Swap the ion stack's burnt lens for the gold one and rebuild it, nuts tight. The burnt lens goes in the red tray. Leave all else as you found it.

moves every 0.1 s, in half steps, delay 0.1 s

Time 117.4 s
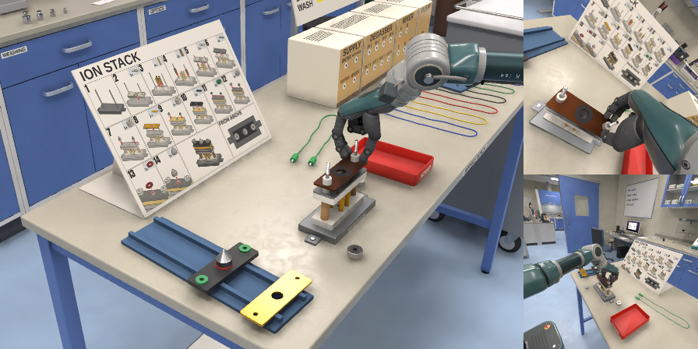C530 R544628497500600500419500559017t515531624i524563625m506562625r490540566l478539560e646579467

Rt500504500i500496500m500495500
Rt500499500i500496500m500495500
Ri500496500m500500499
Ri500496500m500501499
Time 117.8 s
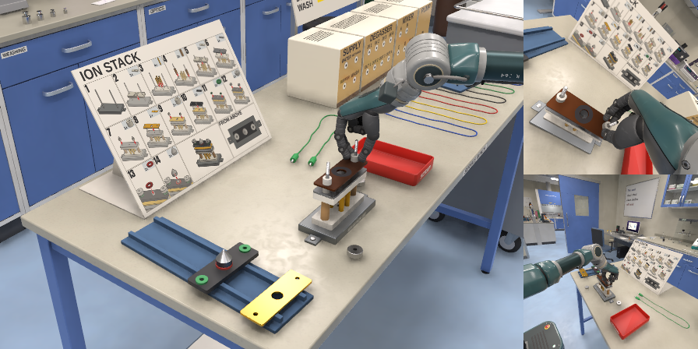C530 R544628497500600500419500559012t515532625i524558625m506558626r490540566l478539560e646579467

Ri500495500m500501500
Ri500495500
R501496498t500503499i499499499
R501488496t501507499i499498499m500498499r500500499l501500499
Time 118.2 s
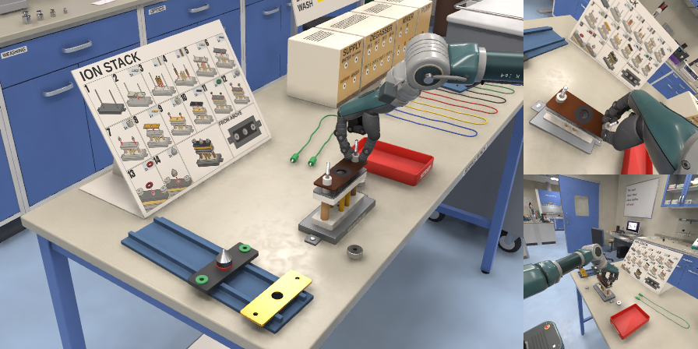C530 R544628497500600500419500559011t515531625i525554626m506559625r490540566l478539560e646579467

R503478497r500500497l501500497
R503462497t500506499i499497499m500498499
R501448498t500506498i499495498m500497499r500500497l500500497
R501438498t500507498m500496498r500500497
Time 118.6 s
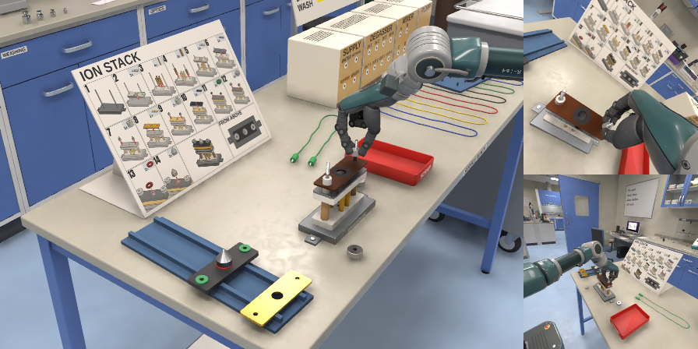C530 R544622497500600500420500559009t515534624i524555626m506559625r490540563l479539557e645579467

R497438497500504500500t500508497l501501498
R484454499500522500500m499495498r500500497l501501498
R468476502500544500500t500508498l501501498
R446494503498568499500t500508498i499496499r500501497l500500498
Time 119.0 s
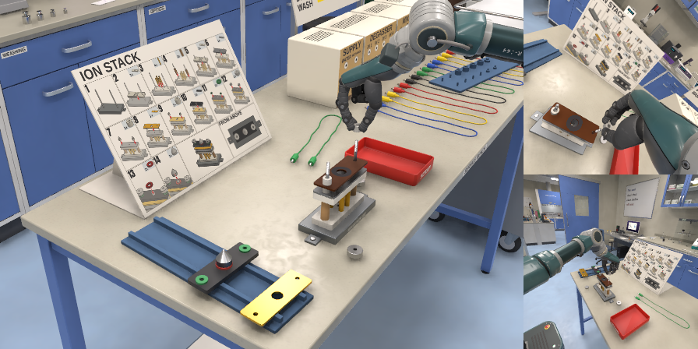C530 R542612497500600500426500568007t515534624i524553625m506558625r490540560l479540554e640576471

R432500507498588499500t500509498l500500498
R421504509501602498500t500510497m500494498r500501498e352442545
R417506508501608498500t500511496i498496498m500493497l500501499e328442533
R423516508503604499500r499501499l500501499e332458515
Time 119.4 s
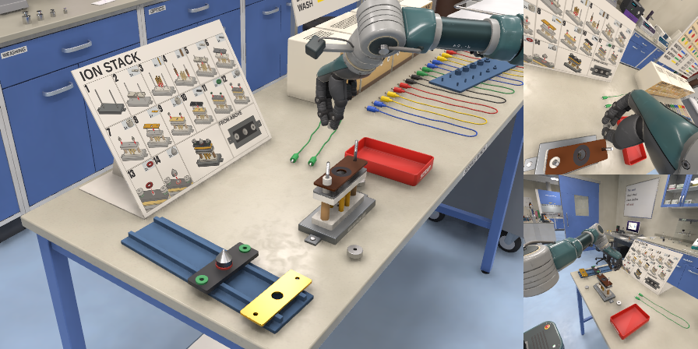C530 R528612499500600499483501599006t515535624i524552625m506559625r490541557l479540552e611566480

R437544504500592500500t500511497i499495499m500492497e354486501
R459576503500570500500i499495499r500501499l500501499
R479604499500550500500
R494622498500534500500
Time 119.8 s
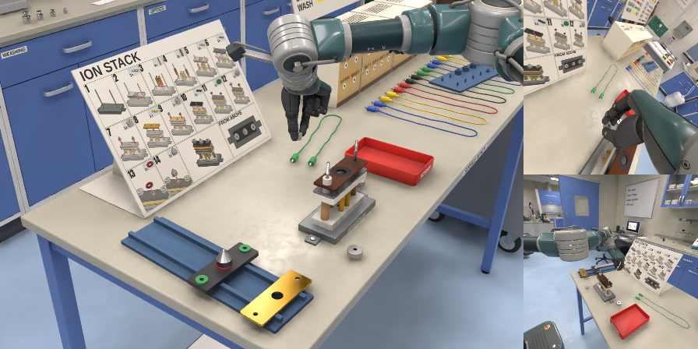C530 R516624500500600499542501591006t515535624i523552625m506558625r490542556l478542551e586567480

R499624497500526500500
R499602497502518501500
R499574497502512501500
R501546498500506500500
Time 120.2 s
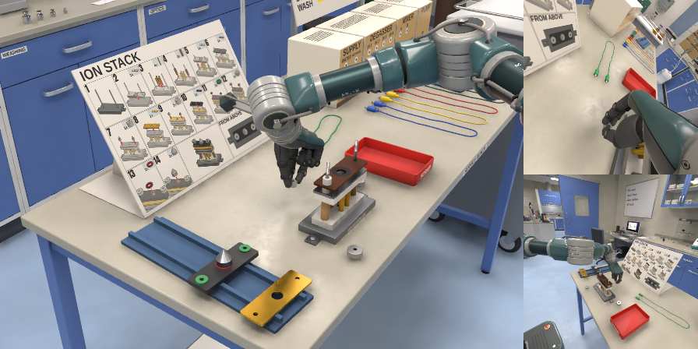C530 R515648501500600500557500582006t515535624i523552625m506558626r490542556l478542551e579575478

R501530496t500508498i500498499m500494497r499501500
R501514496
hold
Rt500509497i499499499
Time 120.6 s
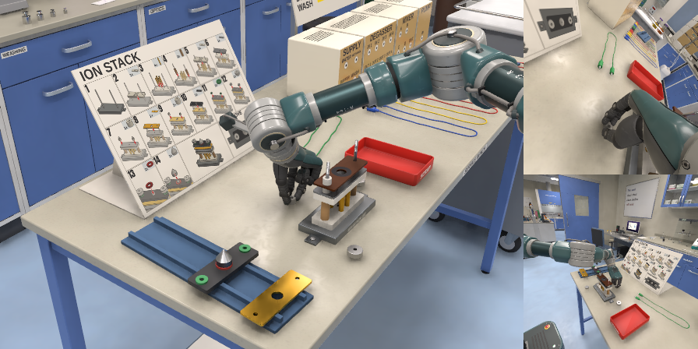C530 R515654500500600500559500581006t514534625i524552625m506558625r490543556l478542551e578577478

hold
Rt500508498m500495498
Rt500503499i500499500m500498499
Rt500499500i501500500m500501500
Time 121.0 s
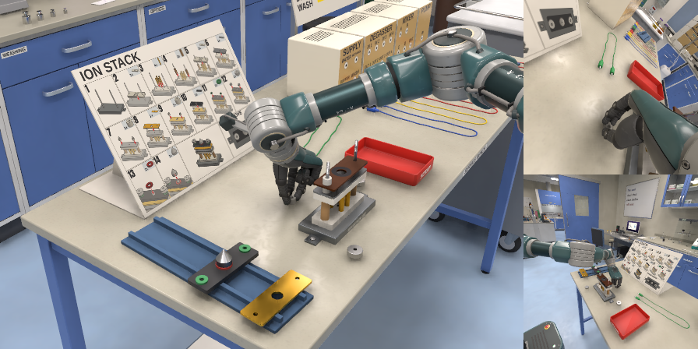C530 R515654500500600500559500581007t514534624i523552625m506558625r489543556l478542551e578577478

Rt500499500i500501500
Rt500498500i500502500m500502500
Rt500498500i500503500m500502500
Rt500496500i500505500m500504500
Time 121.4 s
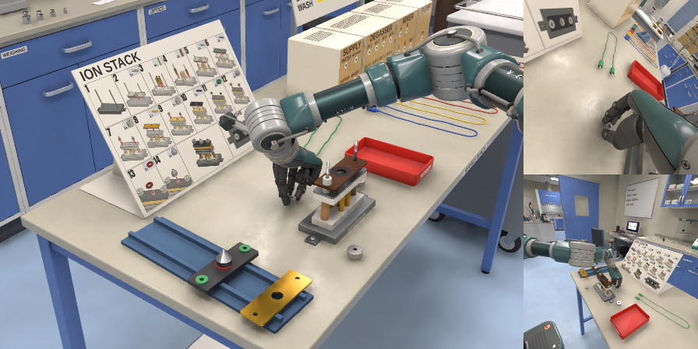C530 R515654500500600500559500581011t514532624i524554625m506560625r489543556l478542551e578577478

Rt500496500i500510500m500505500r500500503l500499501
Rr500499504l501498505
Rt501499500i500506501r500498507l500498504
Rr500499504l501499506
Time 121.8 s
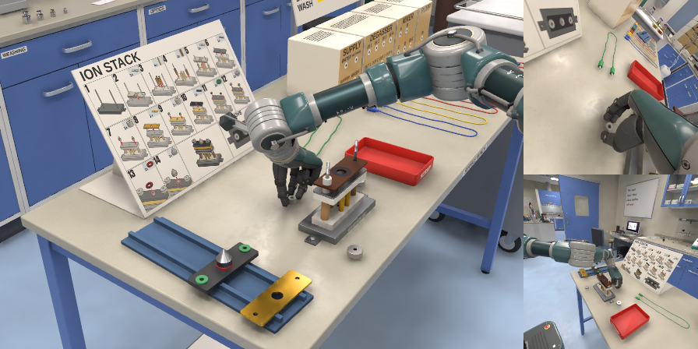C530 R515654500500600500559500581022t514528624i524563625m506565625r490542559l478540554e578577478

Rr500500503
R501496498r500500502l501499503
R501476498502496501500l500500502
R501450498502488501500r500500501l500500501
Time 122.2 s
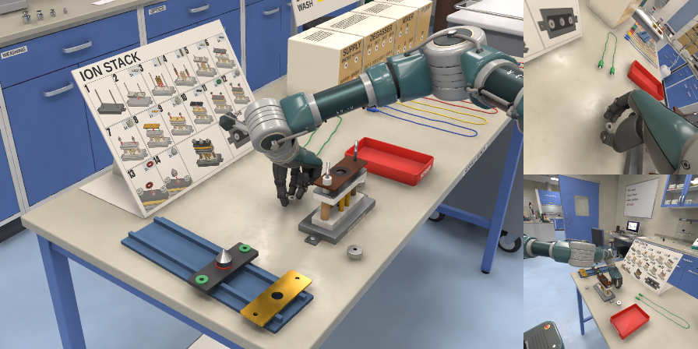C530 R515654501500600500558500581023t515528624i524565626m506566625r490541564l479539559e579577478

R503414497500476500500r500499501
R503388497500468500500e542454508
R504374493500460500500r500499501e549452506
R506376489500454500500e556458504
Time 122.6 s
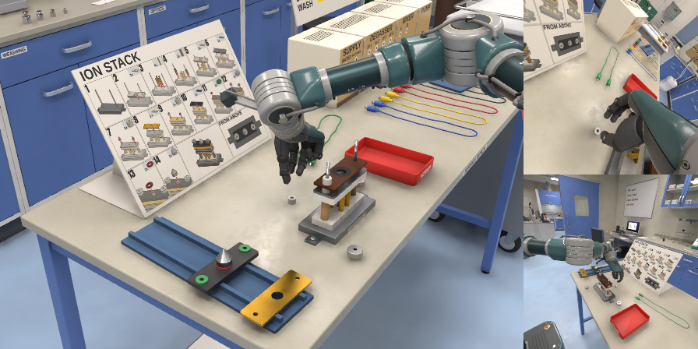C530 R515634501500600500542500591023t515528624i524565626m506566625r490540565l478539559e588568480

R515398475500442500500e573472504
R524426460502428501500
R535458440503412499500
R542480426501398498500
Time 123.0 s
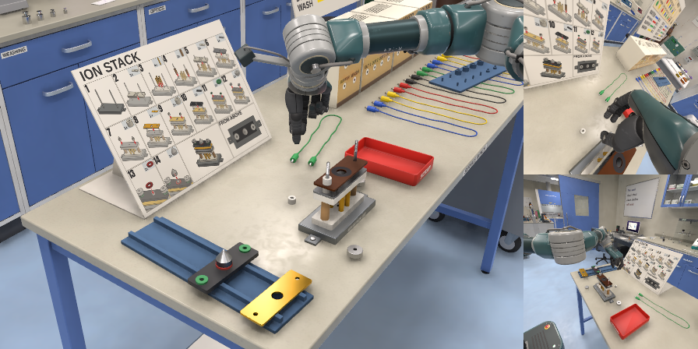C530 R519615495500600500496500600023t515528624i524565626m506566625r490540566l478539559e606565480

R544494420500394500500
R543498424500400500500
R531510441500422500500
R520526460499448502500
